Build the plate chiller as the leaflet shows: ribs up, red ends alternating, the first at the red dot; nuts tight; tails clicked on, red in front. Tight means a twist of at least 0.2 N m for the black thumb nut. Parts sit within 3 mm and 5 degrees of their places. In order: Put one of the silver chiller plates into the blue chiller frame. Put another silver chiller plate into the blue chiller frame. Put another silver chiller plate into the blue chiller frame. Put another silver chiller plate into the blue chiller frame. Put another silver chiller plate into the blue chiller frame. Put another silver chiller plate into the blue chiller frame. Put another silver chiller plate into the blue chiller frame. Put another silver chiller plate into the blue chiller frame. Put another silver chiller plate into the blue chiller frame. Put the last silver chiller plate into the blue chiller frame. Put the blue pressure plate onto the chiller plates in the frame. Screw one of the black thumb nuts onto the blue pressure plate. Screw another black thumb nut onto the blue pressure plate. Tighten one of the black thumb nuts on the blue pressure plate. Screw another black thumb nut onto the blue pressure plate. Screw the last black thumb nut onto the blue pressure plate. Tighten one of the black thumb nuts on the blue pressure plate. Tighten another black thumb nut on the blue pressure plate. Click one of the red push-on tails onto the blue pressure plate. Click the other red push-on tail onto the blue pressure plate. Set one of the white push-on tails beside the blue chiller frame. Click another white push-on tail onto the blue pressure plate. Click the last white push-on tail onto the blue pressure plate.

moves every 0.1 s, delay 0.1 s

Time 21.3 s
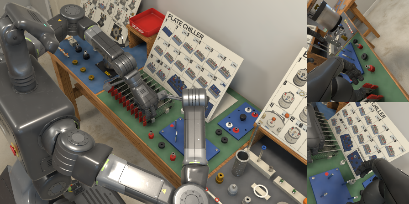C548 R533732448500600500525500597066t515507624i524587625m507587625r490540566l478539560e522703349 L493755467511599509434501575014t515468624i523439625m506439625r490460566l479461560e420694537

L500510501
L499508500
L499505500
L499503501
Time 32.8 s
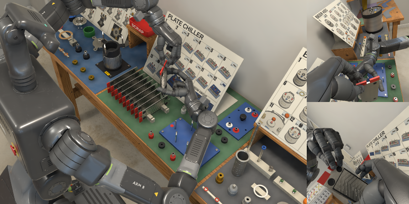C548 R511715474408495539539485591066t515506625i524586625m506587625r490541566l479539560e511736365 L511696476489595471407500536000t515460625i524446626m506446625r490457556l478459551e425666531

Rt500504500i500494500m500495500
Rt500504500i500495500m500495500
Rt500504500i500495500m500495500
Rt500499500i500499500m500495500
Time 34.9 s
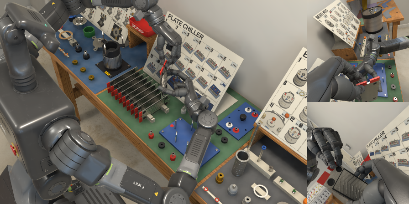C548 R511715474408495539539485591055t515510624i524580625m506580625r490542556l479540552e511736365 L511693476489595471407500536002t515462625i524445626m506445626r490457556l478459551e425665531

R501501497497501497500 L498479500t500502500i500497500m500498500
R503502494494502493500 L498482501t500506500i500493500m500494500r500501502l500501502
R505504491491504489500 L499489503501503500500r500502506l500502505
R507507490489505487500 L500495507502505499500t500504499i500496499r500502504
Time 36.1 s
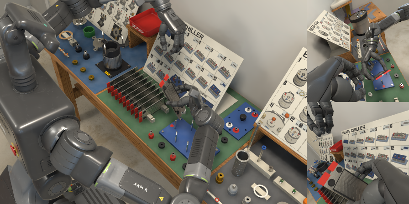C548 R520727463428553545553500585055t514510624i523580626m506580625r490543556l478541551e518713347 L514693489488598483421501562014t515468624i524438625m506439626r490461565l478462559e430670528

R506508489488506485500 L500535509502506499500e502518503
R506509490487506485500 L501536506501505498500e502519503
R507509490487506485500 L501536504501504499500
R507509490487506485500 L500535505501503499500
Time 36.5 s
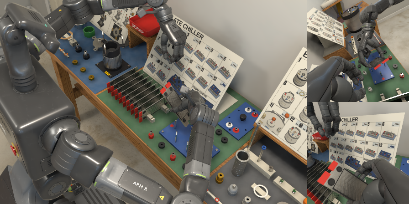C548 R524732458445574538560503580055t516510624i524580626m506580625r490544556l478542551e519707344 L515708492488598486427501568014t515468624i524438625m506439626r490460566l478461559e430677530

R506509490488506485500 L500535505501503499500
R505509490487505485500 L501535504501504499500
R506509491487505486500 L501534504501504499500
R507510491487506486500 L501535504502504499500e502516498
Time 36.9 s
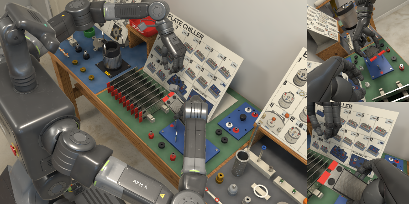C548 R528737454465590527567504574055t516510624i524580626m506580625r490544556l478542551e520704345 L516723494488599488431501572014t515468624i524438625m506439626r490460566l478461559e431686530

R507510491488506485500t500511499 L501536505502503499500
R506510491488505485500 L500535503501503499500
R506510491488505486500 L500534503
R504511493489505488500 L499532503500501499500
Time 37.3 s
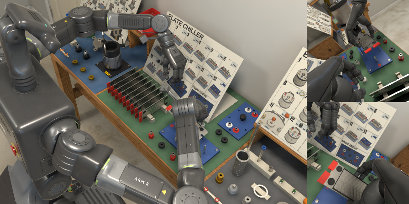C548 R532743449486598513573502568055t515510624i524580626m506580625r490544556l478542551e521705348 L517738496489599490434500575014t515468624i524438625m506439626r490460566l478461559e432693529

R503515495491504490500 L499528503
R502519496494502493500 L499523501
R501518497497501496500e500504502 L499515500e502505497
R500514498 L499509500501501500500
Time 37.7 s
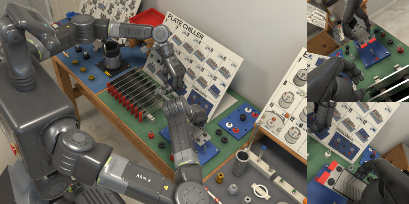C548 R534750447498600502577500564055t515510624i524580626m506580625r490544556l478542551e521707351 L517750497489599490434500575014t515468624i524438625m506439626r490460566l478461559e432699528

R499508499 L499503500
R498504500 L498502500500500500500
hold
hold
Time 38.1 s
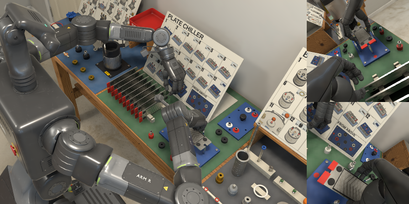C548 R534754446499600502577499564055t515510624i524580626m506580625r490544556l478542551e521708350 L517752497489599491435500576014t515468624i524438625m506439626r490460566l478461559e432699528

R499498500
hold
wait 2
R500500500499499499500 L498501499
R500502501499499497500t499512499i500494499 L498503499
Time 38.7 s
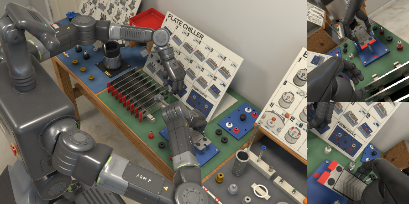C548 R535754446500600501577499564055t515510624i524580626m506580625r490544556l478542551e521708350 L517752497489599491435500576014t515468624i524438625m506439626r490460566l478461559e432699528

R501503501 L498504499
R501502501 L499504499
R500501501 L499504498
R498500502 L498504499
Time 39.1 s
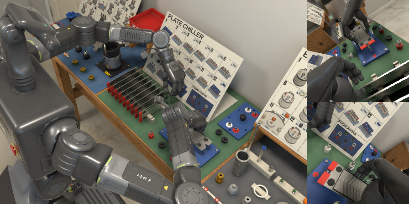C548 R535755447502600501576498565055t515510624i524579625m506579625r490544556l478542551e521708351 L517754496489599491435500576014t515468624i524438625m506439626r490460566l478461559e432700527

R497501501 L498503499
R496500500 L498503500
R497500498 L498503500
R500499497 L498503500
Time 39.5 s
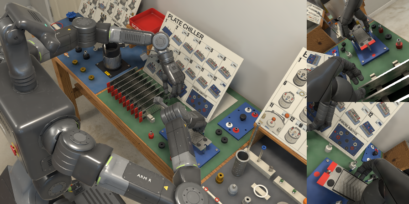C548 R535756447502600501576498565055t514510624i524579625m506580625r490544556l478542551e521709351 L517756496489599491435500576014t515468624i524438625m506439626r490460566l478461559e432701527

R501499499 L498503499
R502500501 L498503499
R500505501 L498504499
R499511500 L499504500
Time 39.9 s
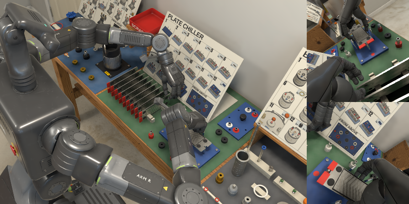C548 R535757447502600501576498565055t515510624i524579625m506579625r490544556l478542551e521709351 L516758495489599491435500576014t515468624i524438625m506439626r490460566l478461559e431702527

R499514500 L499504500
R499513500 L498503500
R498511501t501512500 L498502500
R498509501 L498501500
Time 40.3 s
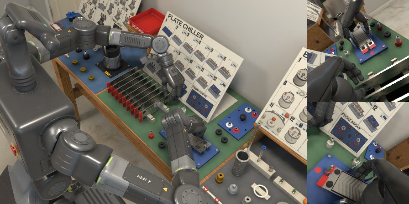C548 R535763447502600501576498565054t515510624i524578625m506579625r490544556l478542551e520712351 L516759495489599491435500576014t515468624i524438625m506439626r490460566l478461559e431703527

R499507500 L499501500
R500504500t500512499i500496500m500495500 L499501500
Rt500508499i500494500m500494500
R499499500 Lt499500501
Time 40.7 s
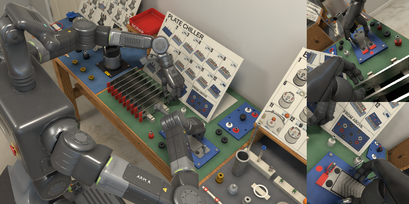C548 R535765447502600501576498565035t515522624i524571625m506572625r490544556l478542551e520713351 L516760495489599491435500576014t515467624i524438625m506439626r490460566l478461559e432704527

Rt500508499i500495500m500495499
Rt500506499i499495500m500495499
Rt500505499i499495499m500495499
Rt500504500i500496500m500495500
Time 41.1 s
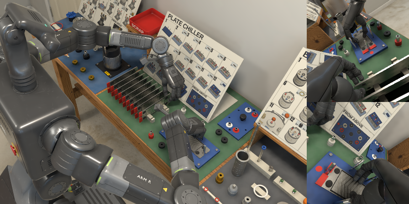C548 R535765447502600501576498565020t516530623i523565625m506566624r490544556l478542551e520713351 L516760495489599491435500576014t515467625i524438625m506439626r490460566l478461559e431704527

Rt500504499i500497499 Lt500500499
Rt499495502i501503501m500503502r500498505l501498504 L499498500
Rt499499502i501498501m500498502r500497510l501497509
Ri501499501r500497510
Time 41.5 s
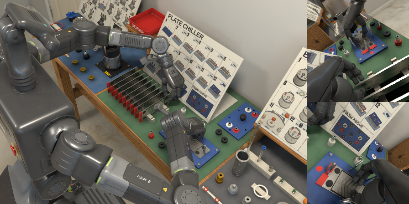C548 R535765447502600501576498565020t515529624i524565625m506565625r490541560l478540555e520713351 L516760495489599491435500576014t515467624i524438625m506439626r490460566l478461559e431704527

Rt500504500i500497500m500495500
Rt500506500i500495500m500494500
Rt500506500m500494500
Ri500496500m500495500
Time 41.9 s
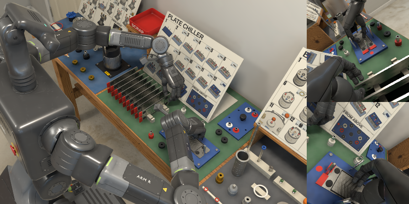C548 R535765447502600501576498565010t515534625i524559625m506558626r490540566l479539560e520712351 L516760495489599491435500576014t515467624i524438625m506439626r490460566l478461559e432704527

Rt500498500i500502500m500504500
Rt500490499i500509500m500511499
Rt500482499i500515500m500517500 L499499501
Rt500475499i500518500m500518500
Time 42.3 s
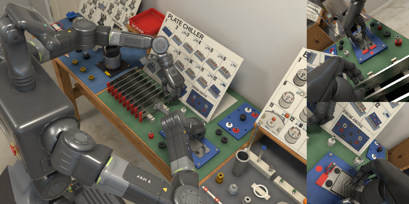C548 R535765447502600501576498565023t515528624i524566625m506566625r490540566l479539560e520713351 L516760495489599491435500576014t515467624i524438625m506439626r490460566l478461559e432704527

Rt500472498i500518500m500518500
Rt500470497i500518500m500518500 L499499500t500501501
Rt500488500m500512500
Rt500501501 Lt501501501
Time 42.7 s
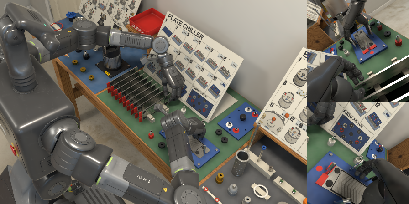C548 R535765447502600501576498565077t515495622i524588625m506588626r490540566l479539560e520713351 L516760495489599491435500576014t515468625i524438625m506439626r490460566l478461559e432704527

Rt500509502
R499497500t500503501i500504500m500504500 Lt500496499i500501500m500503499
R499485500 L498498501t500493499i500504500m500506499
R498470500
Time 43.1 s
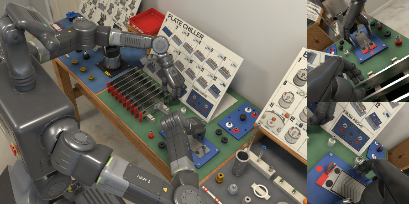C548 R535763447502600501576498565075t515502624i524592625m506592626r490540566l479539560e520712351 L516760495489599491435500576010t515465624i524439625m506441625r490460566l478461559e432704527

R497456502502500502500 L498498501t500496500i500504500m500505500
R497450504503499505500 Lt500502500i500504500m500504500
R497458506506498510500 Lt500502500i500504500m500504500
R496473508508497514500 L499498500i500505500m500499500
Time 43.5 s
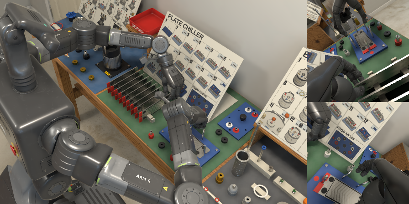C548 R534746448495600506575500566077t515501624i524593625m506593625r490540566l479539560e521706350 L516760496489599491435500576004t515464624i524445625m506446625r490460566l478461559e431704527

R496484509510497516500 L497489499i500505500
R497486509511497517500 L496477498t500497499i499500499m500501499
R497486509511497517500 L493467496501500499500t501492498i499502499m500505499r500500499l501499499
R496486510510497517500e500498498 L491464494502500498500t501487496i498503498m500508497r500500497l501499497
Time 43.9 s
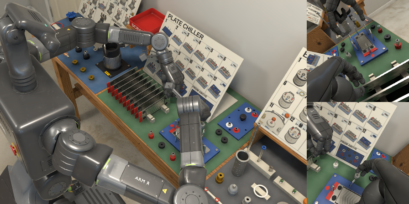C548 R532740452471594519571508570077t515501624i524593625m506593625r490540566l479539560e521705348 L515752495490599491435500576000t515462624i523448625m506447625r490460566l478461559e430700529

R496487510510498517500 L487461492504500495500t501489496
R499499500500500500500 L499499500500500500500t499503502i500499501m500500501r500500501l500500501
Lt499501502i501501501
R499503498
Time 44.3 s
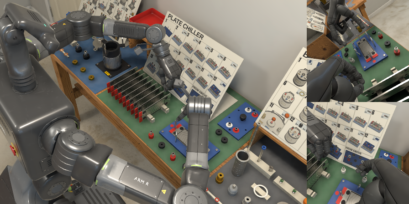C548 R531738453464591522570510571077t515501624i524593625m506593625r490540566l479539560e521705348 L514749494490599492435499576000t515460624i523447625m506449625r490460565l479461558e429699530

Lt500498500l500500501
Lt500495498i499503499m500503499
Lt501491497i498505498m500505498r500500498l500500498
L499502502t501493497i499503498m500503498
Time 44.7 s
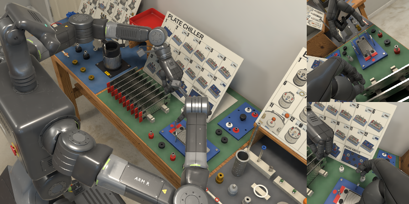C548 R531738454465591522570510571077t515501624i524593625m506593625r490540566l479539560e521704348 L514748494491599492435500576000t515458624i523449625m506450625r490460565l479461559e429698530

L502506503t500501499i500497499m500496499r500500499l500500499
L504509504499500501500t500508500i501491500m500490500r500500502l500500502
L504509504t499510501i501490501m500489501
L503510504i500492501m500492501
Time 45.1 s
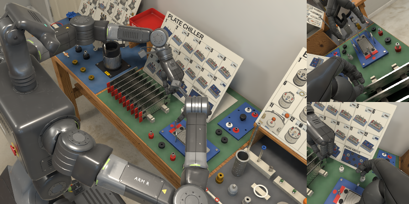C548 R532738454465591522570510571077t515501624i524593625m506593625r490540566l479539560e521704348 L516752495489599491435500576006t515464624i524442625m506442625r490460566l478461559e431700528

L502510502t500504501
L500511501500500500500
L498511500
L497511500
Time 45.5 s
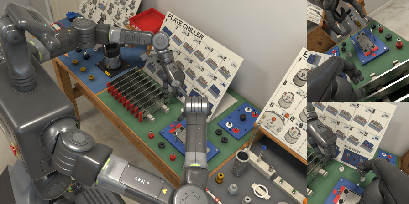C548 R532738454465591522570510571077t515501624i524593625m506593625r490540566l479539560e521704348 L517757496489599491435500576014t515468625i524438626m506439625r490460566l478461560e432703527

L498508499
L498506499
L498503499
L498501500e501498500
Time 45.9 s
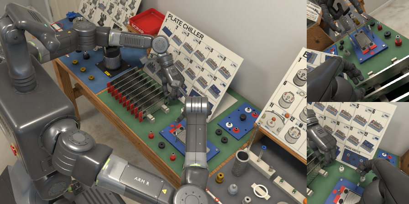C548 R532738454465591522570510571077t515501624i524593625m506593625r490540566l479539560e521704348 L516760495489599491435500576014t515468625i524438626m506439625r490460566l478461560e431705527

hold
L499499501
hold
Lt500498500i500501500m500501500
Lt500494500i500505500m500505500
L497499501t500494500
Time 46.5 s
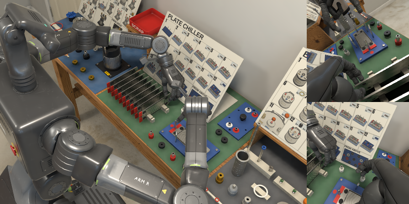C548 R532738454465591522570510571077t515501624i524593625m506593625r490540566l479539560e521704348 L516760496489599491435500576013t515467625i524439626m506439625r490460566l478461560e431704527

Lt500494500i500506500m500505500
Lt500494500i500506500m500505500
L499499500i500506500m500505500
Lt500497499i500502499m500501499
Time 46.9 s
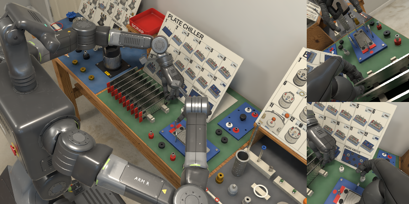C548 R532738454465591522570510571077t515501624i524593625m506593625r490540566l479539560e521704348 L516760496489599491435500576001t515461625i524445626m507445626r490460566l478461560e431704527

Lt501491497i499503498m500502498r500500499l501500499
Lt501486494i498505497m499504497r500500497l501500497
Lt501485494i498507497m499506497
Lr500500497
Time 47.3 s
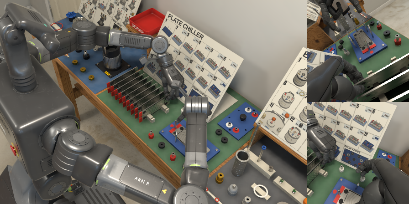C548 R532738454465591522570510571077t515501624i524593625m506593625r490540566l479539560e521704348 L516760496489599491435499576000t515459625i524445626m506445625r490460564l479461558e431704527

Lr500500497l501500498
Ll501500498
Lr500500497l501500498
Lr500500497l500500498
R499497501501500502500 L498493499
R498495503503499505500 L496482498r500499497l500500498
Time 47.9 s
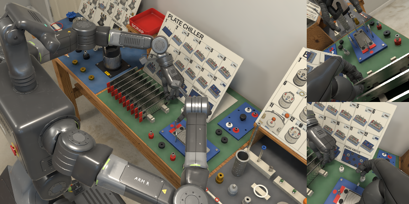C548 R532738454464591522570510571077t515501624i524593625m506593625r490540566l479539560e521704348 L516760496489599491435500576000t515459624i524445626m506445625r491460560l479461554e431704527

R497493505506498508500 L494470497500500499500
R496491507508498512500 L491464495501500498500
R495490508508498514500 L489461491503500496500r499499499l500499499e490478512
R496489509509498514500 L487460489504500495500e487475513
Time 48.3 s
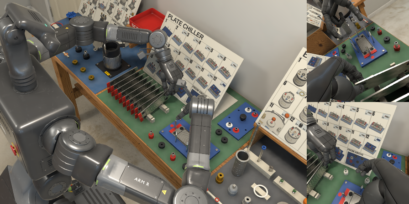C548 R530735456452583529567513573077t515501624i524593625m506593625r490540566l479539560e521706348 L513749494491599493435500576000t515459624i524445626m506445625r491459557l479461552e427697532

R496489510509497514500 L484459486505500494500
R496489510509497515500 L480459484506500493500r500499499l500499499
R496488510509498515500 L479457483507501492500
R496489509509498515500 L478456483507501491500
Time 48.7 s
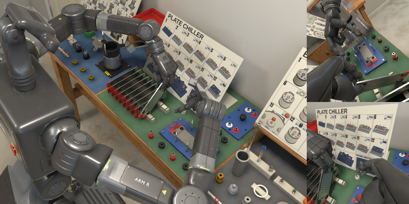C548 R529730460435567536560517578077t515501624i524593625m506593625r490540566l479539560e521709350 L507732488501600501435500576000t515459624i524445626m506445625r490458556l478459551e420687537

R496490509509497515500 L483455484508498491500e488467505
R496489509509497514500 L490454486508493492500
R496489509509498514500 L500458488507488494500
R496490509509498515500 L506465488505484496500
